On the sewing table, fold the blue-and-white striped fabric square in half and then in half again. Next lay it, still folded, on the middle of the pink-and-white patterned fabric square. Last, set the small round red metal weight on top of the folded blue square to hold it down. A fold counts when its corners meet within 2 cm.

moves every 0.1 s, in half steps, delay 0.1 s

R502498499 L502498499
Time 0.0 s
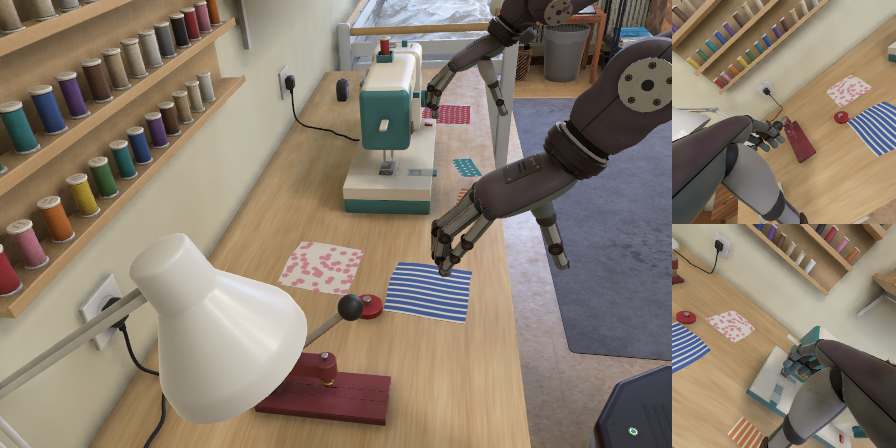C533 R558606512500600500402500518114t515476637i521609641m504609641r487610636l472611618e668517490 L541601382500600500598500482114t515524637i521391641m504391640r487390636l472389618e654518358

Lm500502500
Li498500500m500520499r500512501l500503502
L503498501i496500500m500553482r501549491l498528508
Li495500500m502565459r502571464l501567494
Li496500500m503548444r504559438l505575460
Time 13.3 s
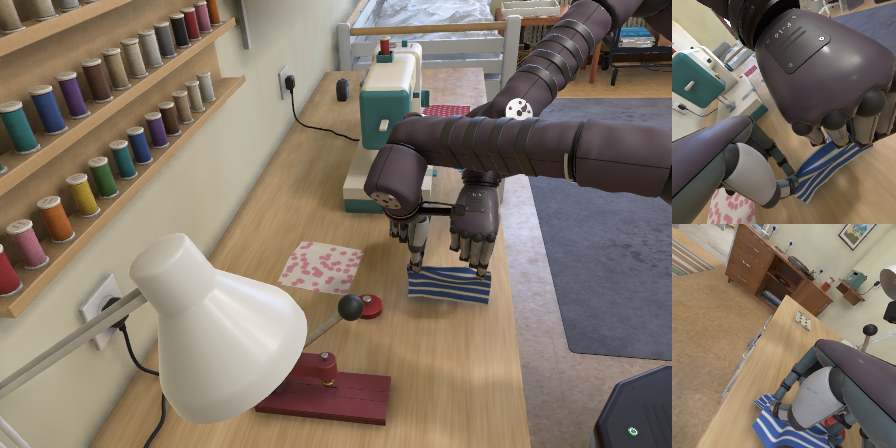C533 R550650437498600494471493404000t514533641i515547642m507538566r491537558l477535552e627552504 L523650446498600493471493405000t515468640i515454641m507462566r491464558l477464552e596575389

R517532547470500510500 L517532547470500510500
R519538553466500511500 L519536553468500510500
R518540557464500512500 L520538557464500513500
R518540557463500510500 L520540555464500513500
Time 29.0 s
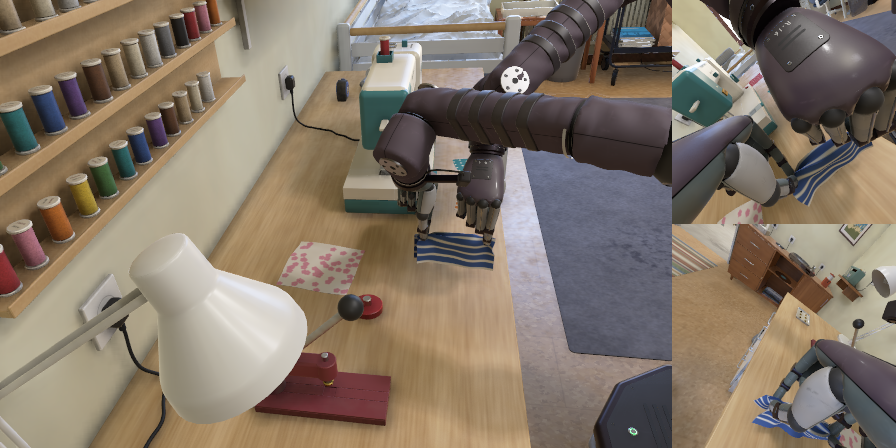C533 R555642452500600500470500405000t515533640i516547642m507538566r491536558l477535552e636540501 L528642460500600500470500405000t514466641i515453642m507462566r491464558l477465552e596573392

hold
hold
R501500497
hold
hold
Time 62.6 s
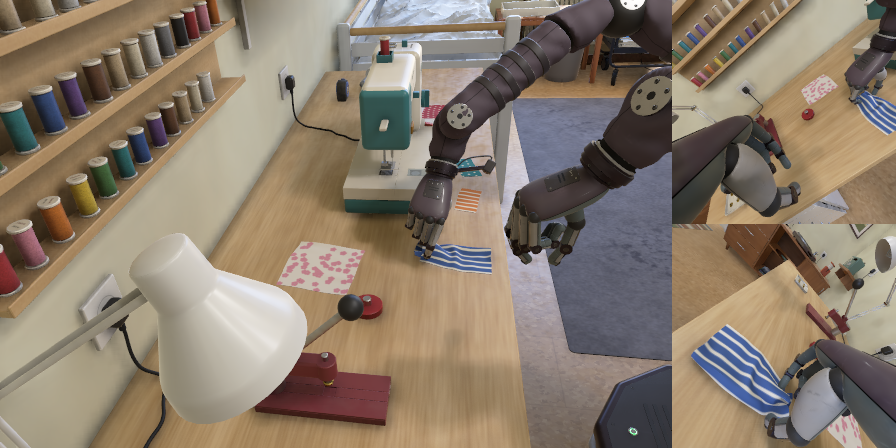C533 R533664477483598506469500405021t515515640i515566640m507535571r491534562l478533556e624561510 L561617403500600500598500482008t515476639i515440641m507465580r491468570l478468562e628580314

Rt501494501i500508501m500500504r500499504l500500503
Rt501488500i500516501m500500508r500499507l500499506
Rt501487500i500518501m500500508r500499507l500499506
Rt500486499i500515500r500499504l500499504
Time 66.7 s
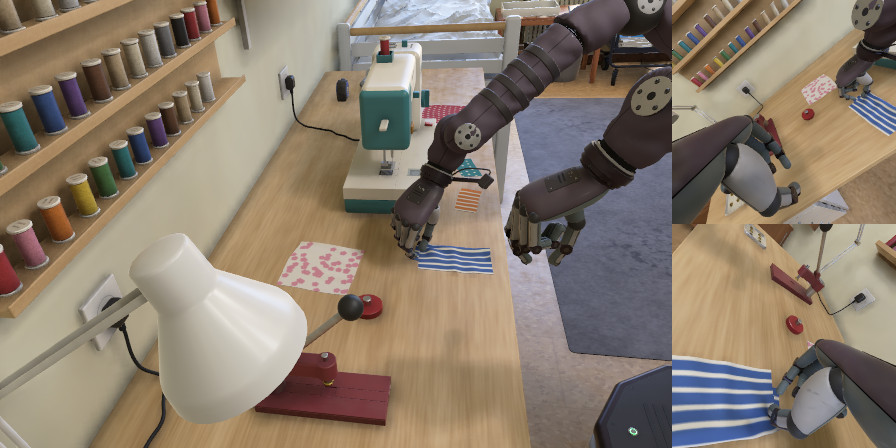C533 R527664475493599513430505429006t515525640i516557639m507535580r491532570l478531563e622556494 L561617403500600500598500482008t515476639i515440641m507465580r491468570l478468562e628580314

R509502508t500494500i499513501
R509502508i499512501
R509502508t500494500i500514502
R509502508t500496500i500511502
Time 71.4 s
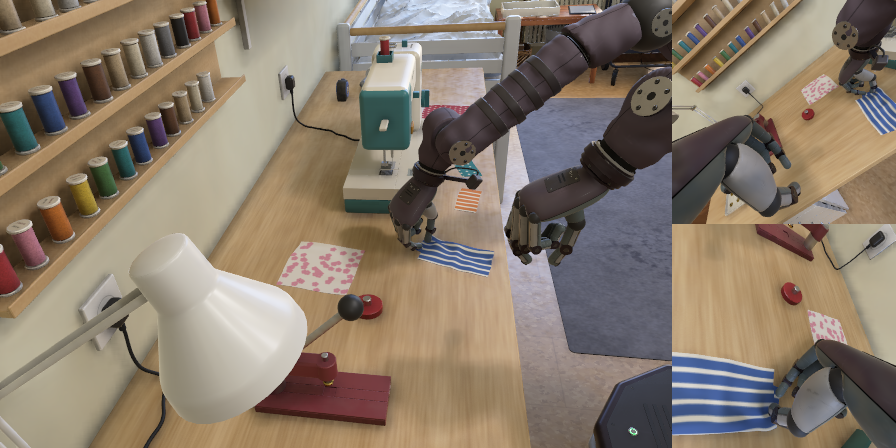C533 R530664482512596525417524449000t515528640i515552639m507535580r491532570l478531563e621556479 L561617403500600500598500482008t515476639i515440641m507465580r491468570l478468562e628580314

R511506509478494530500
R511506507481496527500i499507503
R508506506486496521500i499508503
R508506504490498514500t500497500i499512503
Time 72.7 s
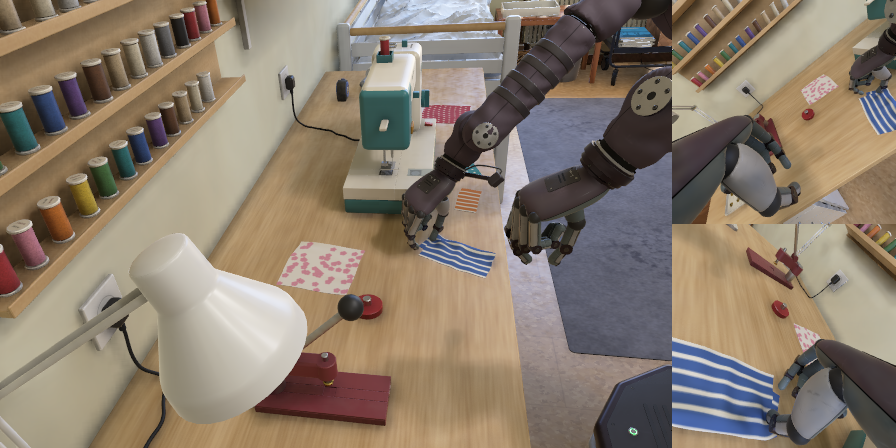C533 R532664483491599511417499445015t515520639i515565640m507535580r491532570l478531563e626550496 L561617403500600500598500482008t515476639i515440641m507465580r491468570l478468562e628580314

R504504501t501505500i501495499m500500498r500500498l500501498
R504492501t501509499i501490497m500500496r500500496l500500497
R504480501t501508499i501491498
R503464501t500502500i500498500m500500499r500500499l500500499
R502460499500506500500t499494501i499506502m500500502r500500502l500500502
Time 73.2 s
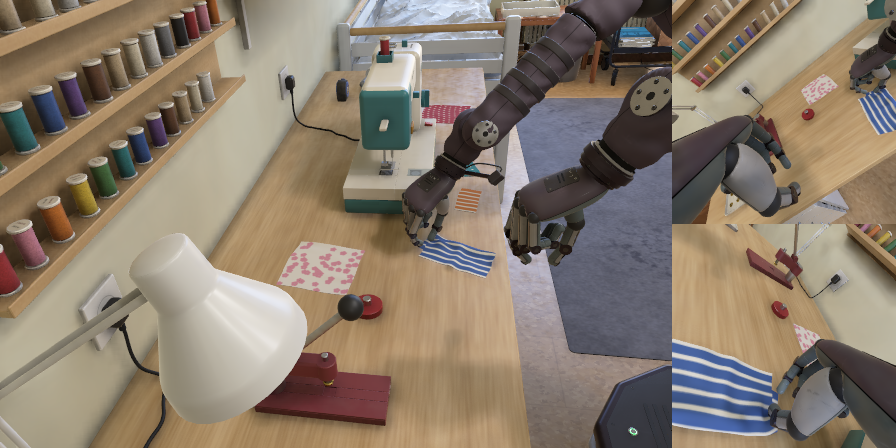C533 R532662483492599512417500445004t516527638i516557639m507535576r491532567l478532560e627548495 L561617403500600500598500482008t515476639i515440641m507465580r491468570l478468562e628580314

R504468494498522501500t499491501i499509502m500500503r500500503l500500503
R504480486496542499500m500500503
R506488479494560500500
R505490477492572501500
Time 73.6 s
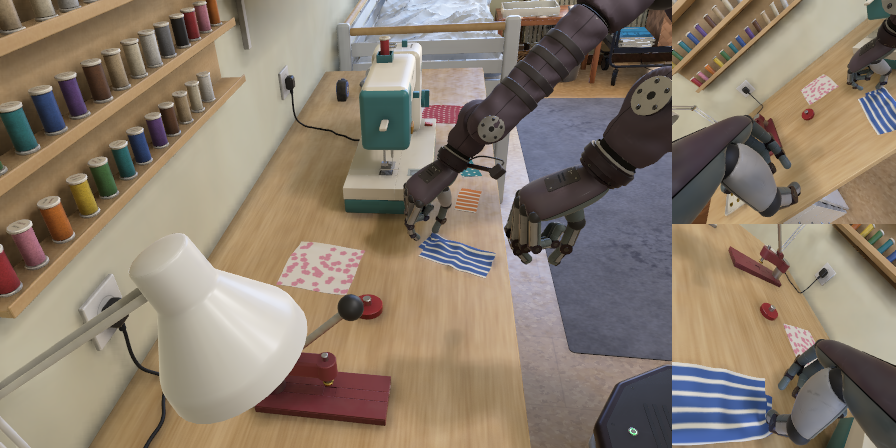C533 R533658481495599510407499463017t515519639i515566640m507535580r491532570l478532563e629544483 L561617403500600500598500482008t515476639i515440641m507465580r491468570l478468562e628580314

R505490475492578501500
R505490477492582501500
R505494475492582502500
R503496476492580502500
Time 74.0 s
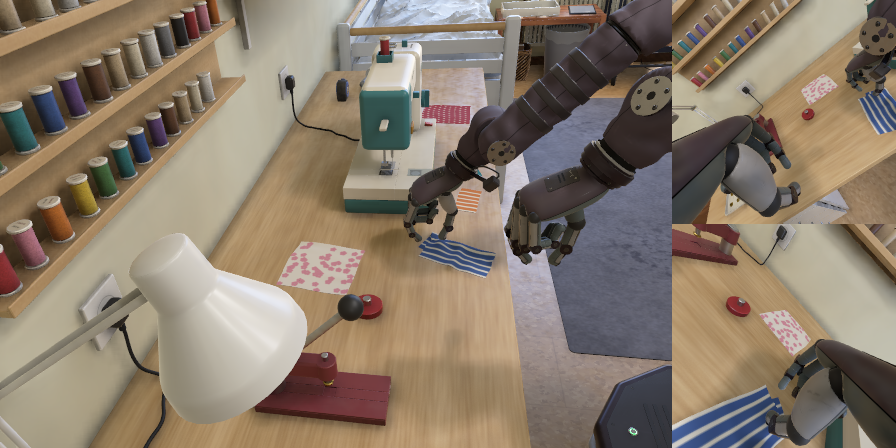C533 R534657477499600505401499510017t515518639i515566640m507535580r491532570l478532563e631548452 L561617403500600500598500482008t515476639i515440641m507465580r491468570l478468562e628580314

R503500476494578502500
R503504478494572502500
R504506480496562501500
R503506484496548501500e513582431
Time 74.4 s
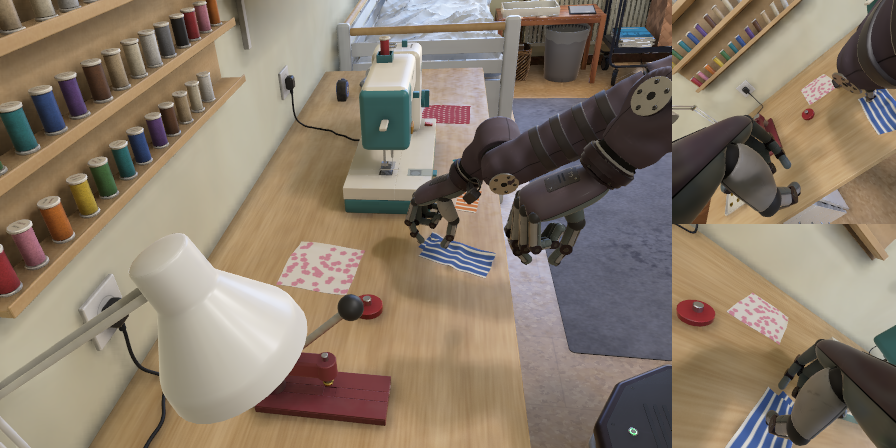C533 R534658473500600501414499552017t515518639i515566640m507535580r491532570l478532563e634565428 L561617403500600500598500482008t515476639i515440641m507465580r491468570l478468562e628580314

R504504492498528501500
hold
hold
R503498501
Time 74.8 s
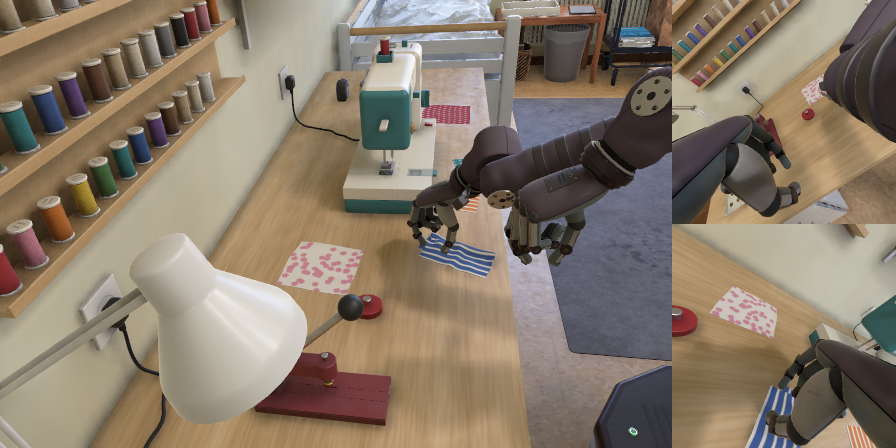C533 R534659471500600500421500562017t515518639i515566640m507535580r491532570l478532563e635571424 L561617403500600500598500482008t515476639i515440641m507465580r491468570l478468562e628580314

hold
R504502501
R508512499503500503500
R510520499
R508524499
R504524501501500502500
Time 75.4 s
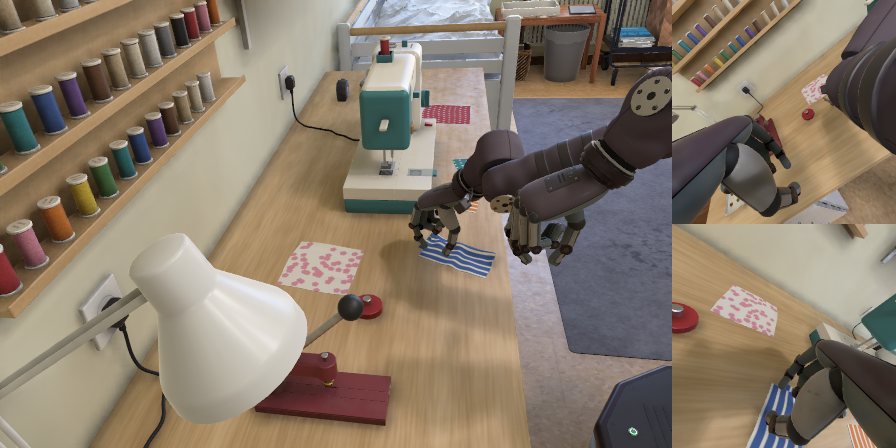C533 R535661471498600502421498562017t515518639i515566640m507535580r491532570l478532563e636573422 L561617403500600500598500482008t515476639i515440641m507465580r491468570l478468562e628580314

R503520501
R503516501
hold
hold
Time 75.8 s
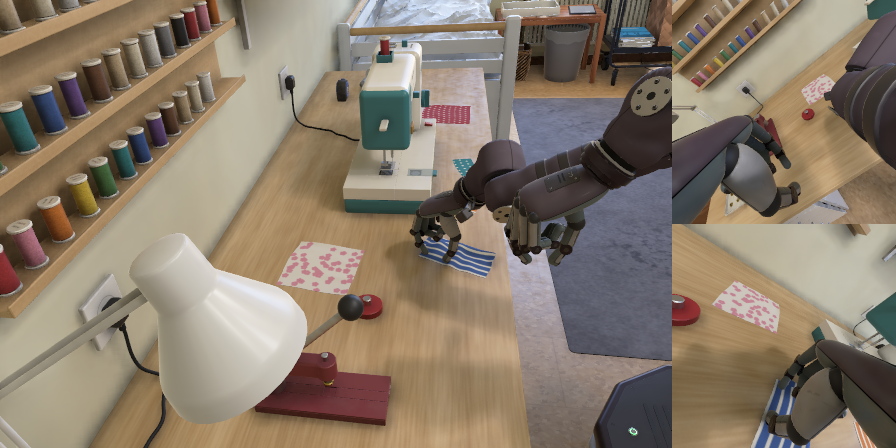C533 R535664471498600502421497562017t515518639i515566640m507535580r491532570l478532563e635575422 L561617403500600500598500482008t515476639i515440641m507465580r491468570l478468562e628580314

Rt500505500i500495500
hold
Ri500495500
Rt500504500i500495500
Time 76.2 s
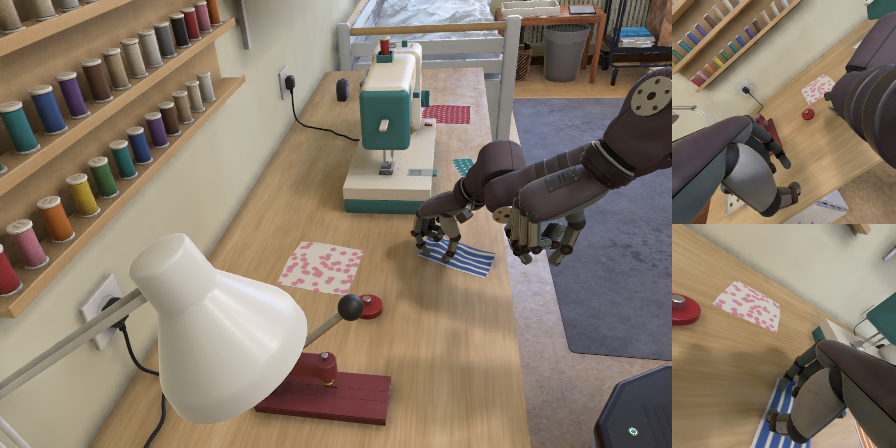C533 R535664471498600502421497562011t515522639i515561641m507535580r491532570l478532563e635574422 L561617403500600500598500482008t515476639i515440641m507465580r491468570l478468562e628580314

Ri500495500
Ri500495500
Rt500503501i500495500
Ri500495500
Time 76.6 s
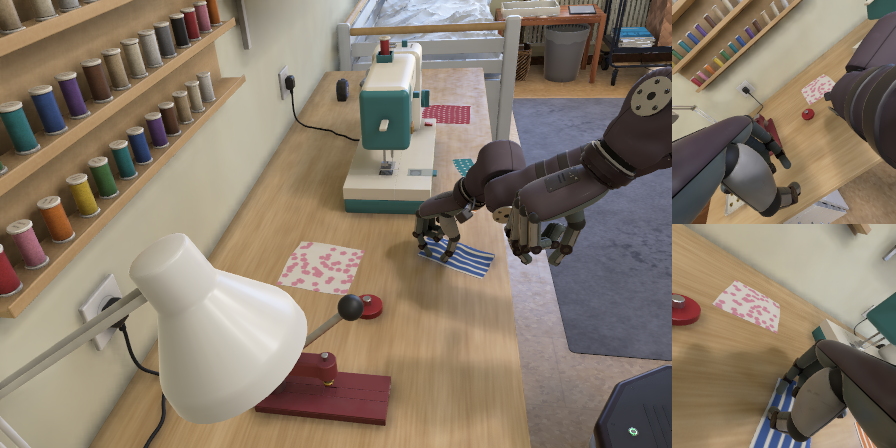C533 R535664471498600502421497562006t515524639i515556641m507535580r491532570l478532563e635574422 L561617403500600500598500482008t515476639i515440641m507465580r491468570l478468562e628580314

Rt501504501i500495500
Rt501505500i500494500
Rt501506500i500494500
Rt500506500i500494500
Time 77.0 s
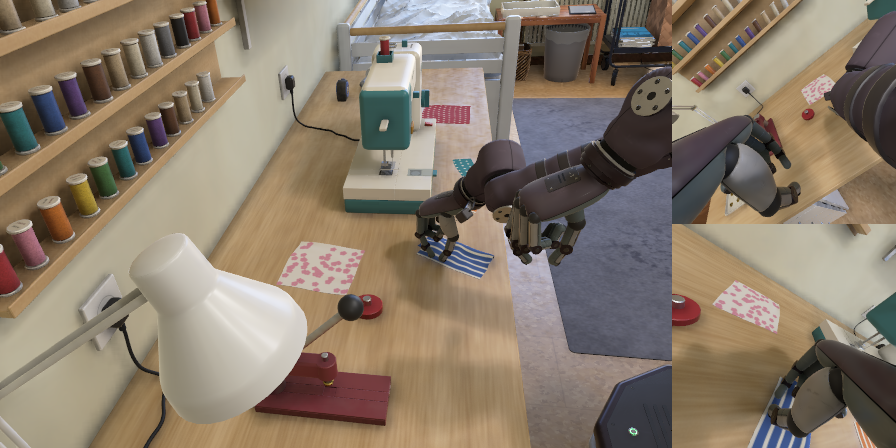C533 R535664471498600502421497562000t515529640i515549641m507535580r491532570l478532563e635574422 L561617403500600500598500482008t515476639i515440641m507465580r491468570l478468562e628580314

Rt500505500i500494500
Rt500505500i501495500
Rt500506500
Rt500506499i500497499
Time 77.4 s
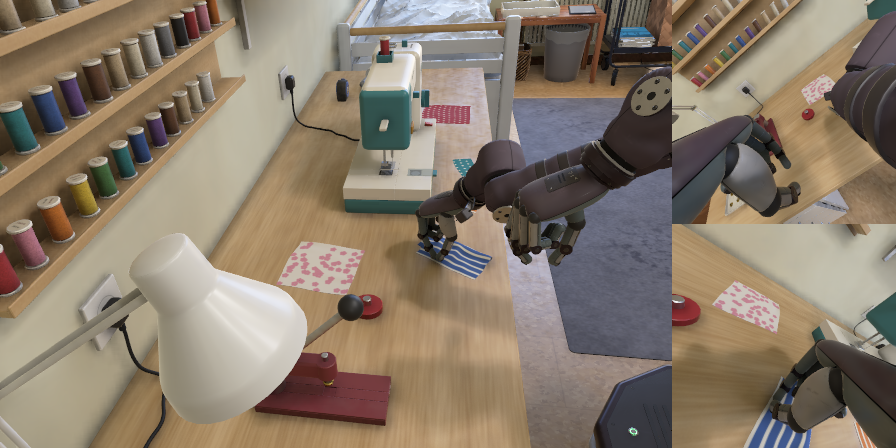C533 R535664471498600502421497562000t515533640i516544642m507535580r491532570l478532563e635574422 L561617403500600500598500482008t515476639i515440641m507465580r491468570l478468562e628580314

Rt500507499
Rt500507499
hold
Rt501508499
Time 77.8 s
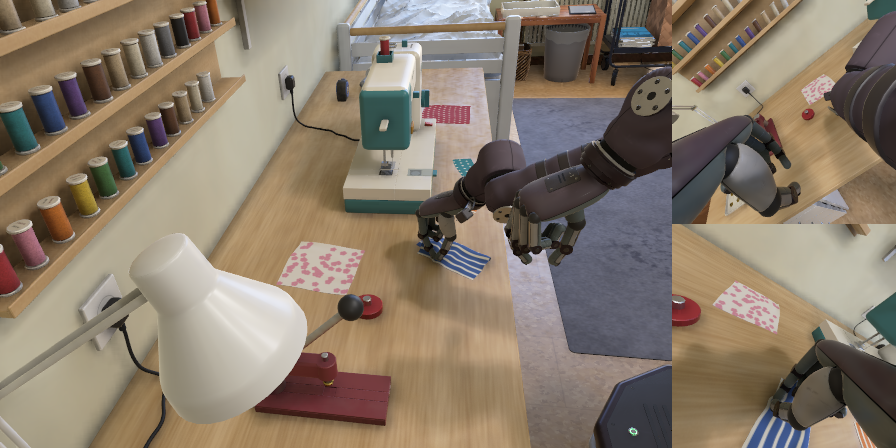C533 R535664471498600502421497562000t514535641i515546642m507535580r491532570l478532563e635574422 L561617403500600500598500482008t515476639i515440641m507465580r491468570l478468562e628580314

Rt501505498i501494497m500500499
Ri501495497l500500499
Rt501500498i501501498
Rt500494499i500509499l500501500
Rt500492500i500512500m500500501l500500501
Rt500491500
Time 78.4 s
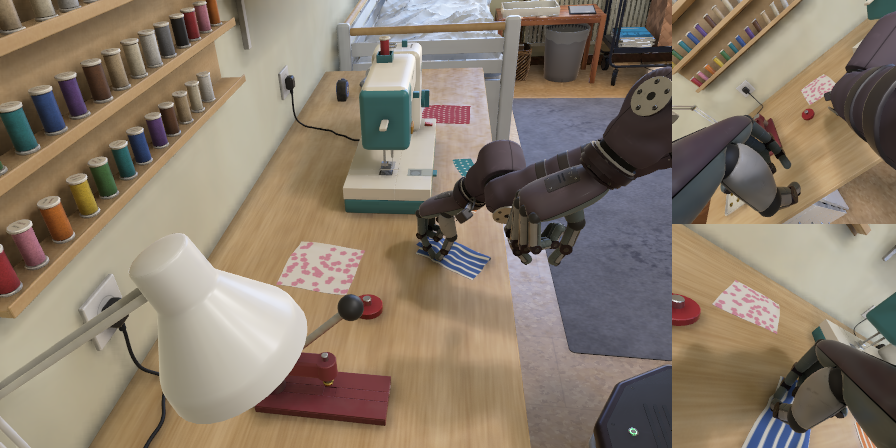C533 R535664471498600502421497562000t515533639i516550640m507535579r491532570l478532562e635575422 L561617403500600500598500482008t515476639i515440641m507465580r491468570l478468562e628580314

Rt500492501
Rt500493501
Ri499502500
R504496501t500495501
R504486501t500495501
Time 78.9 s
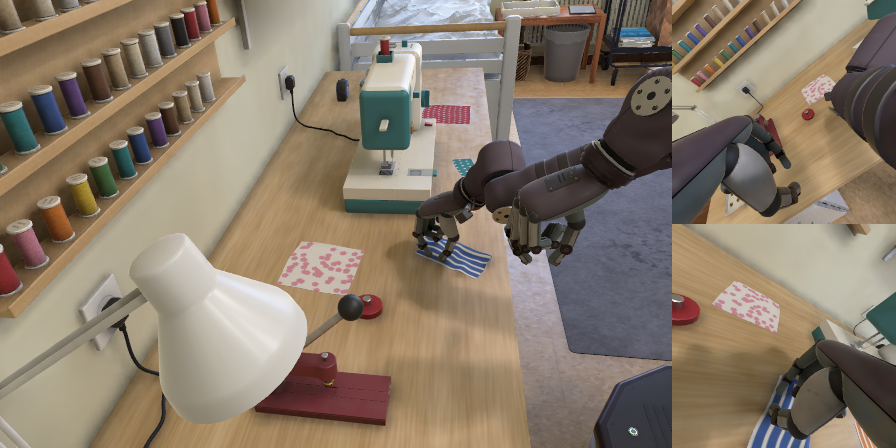C533 R535664471498600502421497562005t515527639i515557641m507535580r491532570l478532563e635574422 L561617403500600500598500482008t515476639i515440641m507465580r491468570l478468562e628580314

R503472501t500485500i500511500
R503458501t500488500i500512500
R503456503500492500500t500493500
R504468505500474500500t501500500
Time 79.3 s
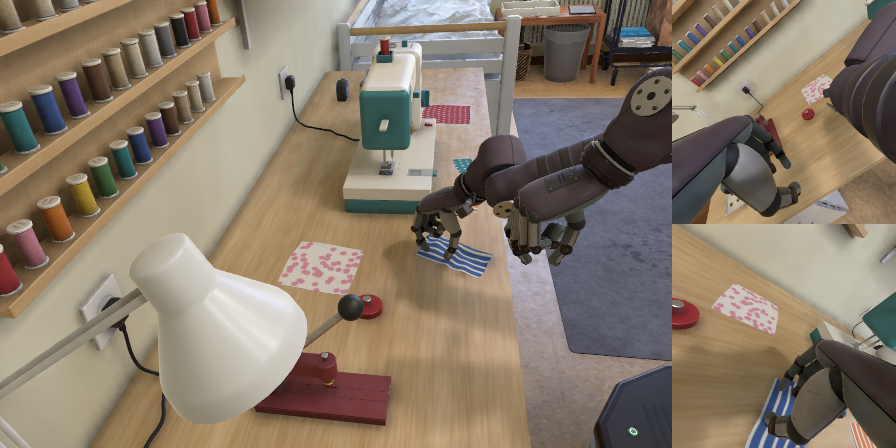C533 R536660471498600502421497562024t515513640i515568641m507535580r491532570l478532563e637571422 L561617403500600500598500482008t515476639i515440641m507465580r491468570l478468562e628580314

R504482511499454498500t500502500
R505488517499438498500
R506490519499428498500
R505488517500422500500
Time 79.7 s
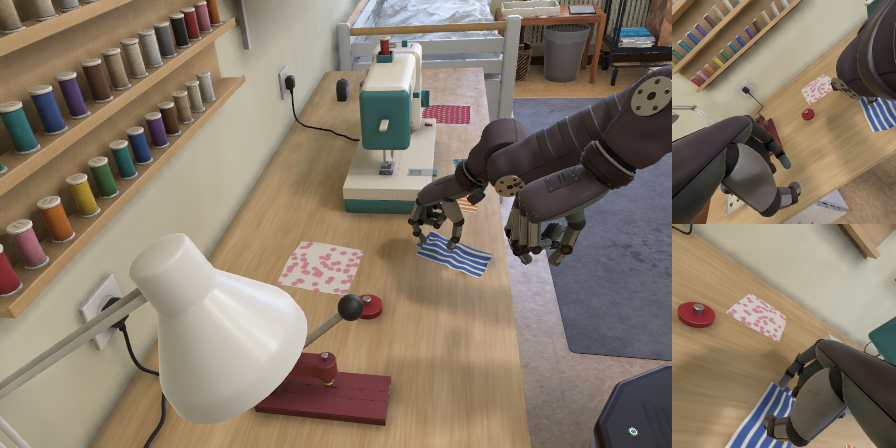C533 R536657473499600501407499537023t515514640i515570641m507535580r491532570l478532563e634554438 L561617403500600500598500482008t515476639i515440641m507465580r491468570l478468562e628580314

R505488517498420501500
R504488518498420501500
R504490518498420501500
R504490518498420501500
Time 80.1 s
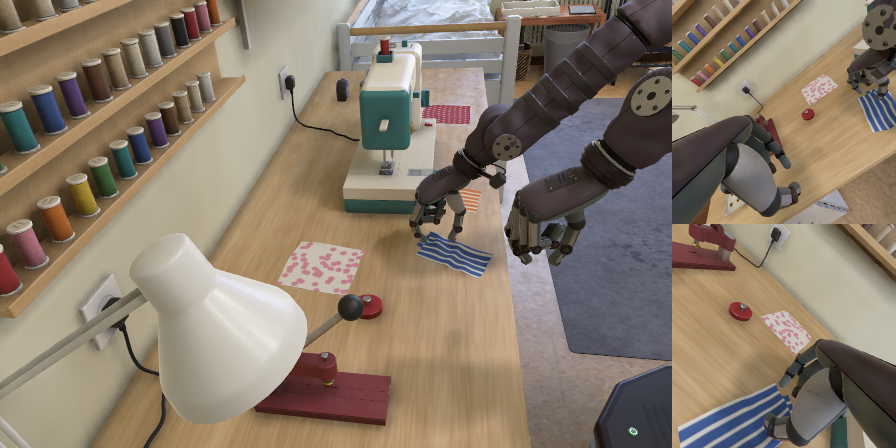C533 R537656476500600501400500490023t515514640i515570641m507535580r491532570l478532563e631541473 L561617403500600500598500482008t515476639i515440641m507465580r491468570l478468562e628580314

R502492518497422499500
R502494518497424499500
R504498518497432499500
R505500515497442499500e489546583
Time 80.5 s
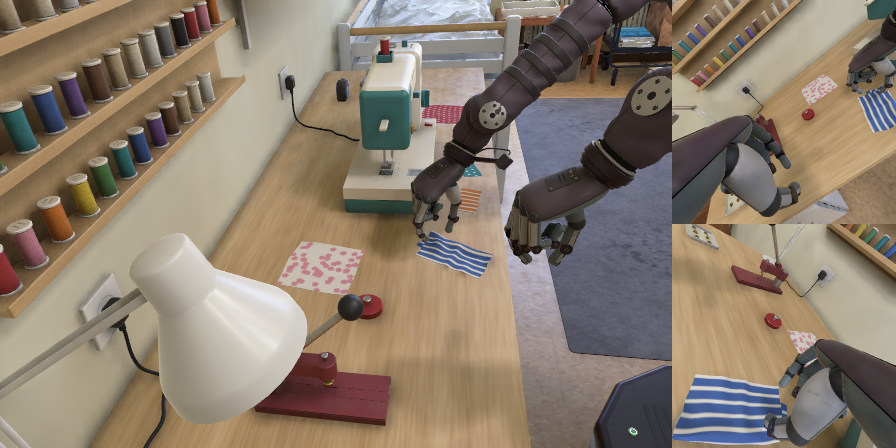C533 R537655478500600502416501446023t515514640i515570641m507535580r491532570l478532563e631545499 L561617403500600500598500482008t515476639i515440641m507465580r491468570l478468562e628580314

R504500513497456499500e490538554
Re492524528
R503500503497490499500
hold
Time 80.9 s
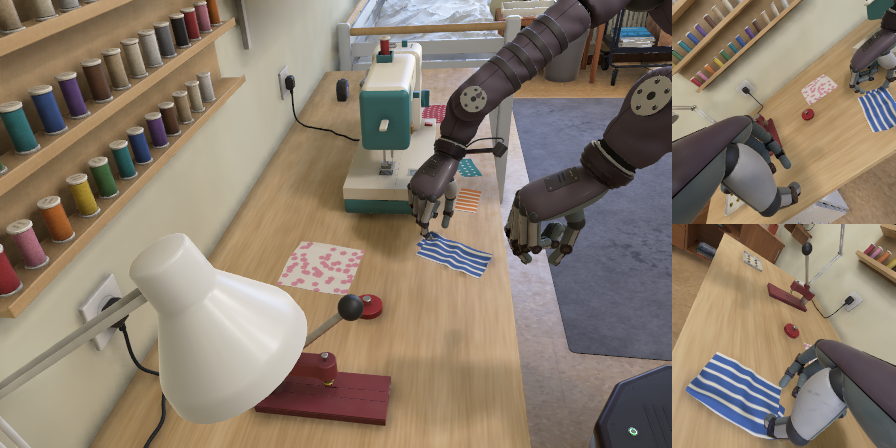C533 R537655480500600501431500428023t515514640i515570641m507535580r491532570l478532563e630550506 L561617403500600500598500482008t515476639i515440641m507465580r491468570l478468562e628580314

hold
hold
hold
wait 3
R487508494505480503500
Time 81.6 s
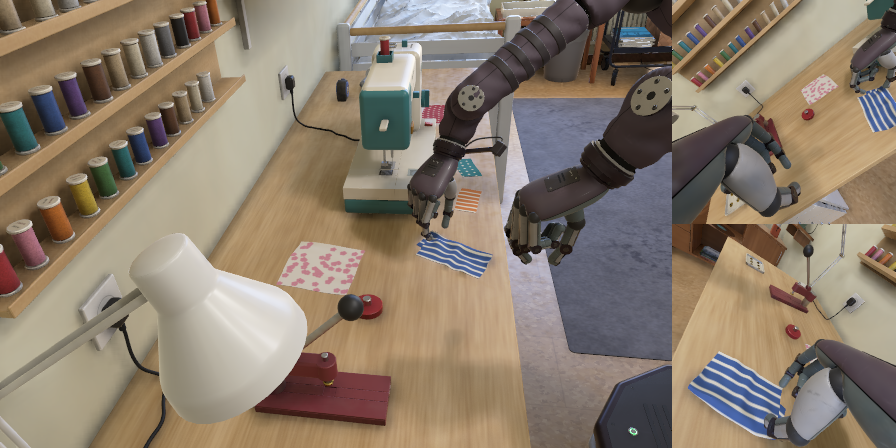C533 R538655480500600500431500427023t515514640i515570641m507535580r491532570l478532563e630550506 L561617403500600500598500482008t515476639i515440641m507465580r491468570l478468562e628580314

R475516489510462505500
R477526488510464505500
R488530495
R497528499
